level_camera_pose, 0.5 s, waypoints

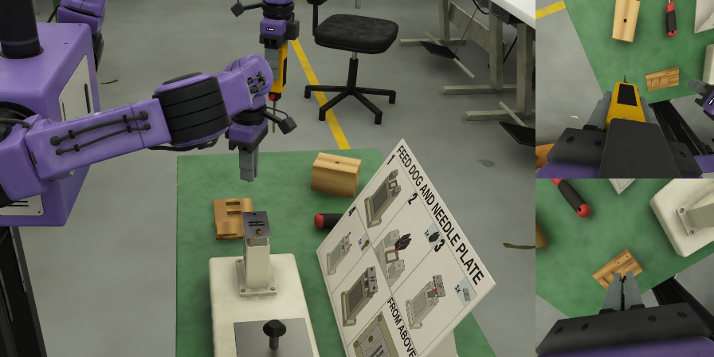R -23 659 1111, 1 100 0, -34 1 -94, 8. L 30 518 1328, 0 100 0, -32 0 -95, 46. Base. Camera 812, 1 52 86, 100 -2 0
R494665528501600500466501406008 L508630582500600500468500405046 B500500500

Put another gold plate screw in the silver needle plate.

R495650512501600500466500406006 L507629582500600501468500405037
